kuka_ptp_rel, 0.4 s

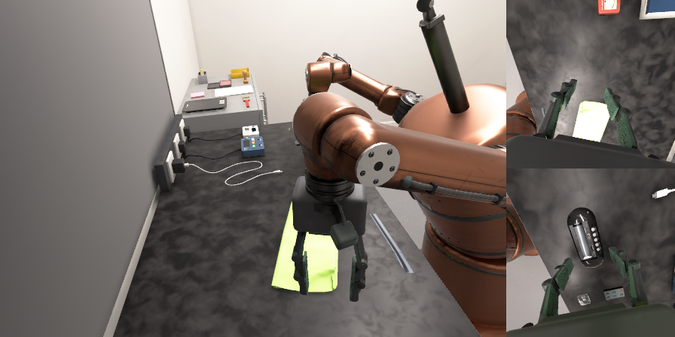R joints 126 78 -63 131 121 -98 -4, 567 -168 36, 0 0 -100, 100 -1 0, 85. L joints 146 86 -104 46 -76 112 -119, 711 549 150, -1 0 -100, 95 -31 0, 65. Torso joints 27. Camera 813 932 580, 0 -88 -48, -99 6 -10

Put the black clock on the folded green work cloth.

R: PTP_REL {A1 -0.67, A2 0.10, A3 -0.15, A4 0.57, A5 -0.66, A6 0.51, A7 0.10}
